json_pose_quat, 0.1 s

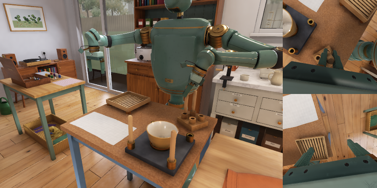R 422 -382 1089, 0 0 -100, 0 -100 0, 110. L 321 184 1021, 14 -38 -91, -94 -34 0, 17. Base. Camera 1102 479 1334, -75 -55 -36, -59 81 -1
{"right": {"position": [0.422, -0.382, 1.089], "rotation": [0.000, 1.000, 0.000, 0.000], "gripper": 0.110}, "left": {"position": [0.321, 0.184, 1.021], "rotation": [0.117, 0.801, -0.561, 0.171], "gripper": 0.017}, "base": [0.000, 0.000, 0.000]}

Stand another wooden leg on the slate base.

{"right": {"position": [0.422, -0.383, 1.089]}, "left": {"position": [0.332, 0.180, 1.044], "gripper": 0.000}}
